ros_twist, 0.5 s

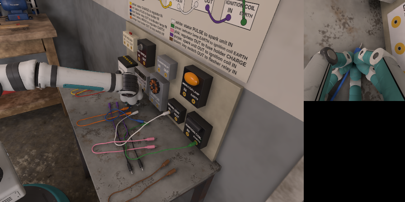R 703 -130 18, 51 49 -71, 50 -84 -22, 6, tips 0 -12 145, 9 -4 144, 7 8 145, -5 10 145, -10 -5 145. Base. Camera 216 -711 553, 59 55 -59, 71 -70 5

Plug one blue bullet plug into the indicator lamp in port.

twist: {linear: {x: -0.006, y: 0.002, z: 0.026}, angular: {x: 0.00, y: 0.00, z: 0.00}}
gripper: {position: 0.000}
thumb: {thumb_x: 0.000, thumb_y: 0.000, thumb_z: 0.000}
index: {index_x: 0.000, index_y: 0.000, index_z: 0.000}
middle: {middle_x: 0.000, middle_y: 0.000, middle_z: 0.000}
ring: {ring_x: 0.000, ring_y: 0.000, ring_z: 0.000}
little: {little_x: 0.000, little_y: 0.000, little_z: 0.000}
cmd_vel: {linear: {x: 0.000, y: 0.000}, angular: {z: 0.000}}
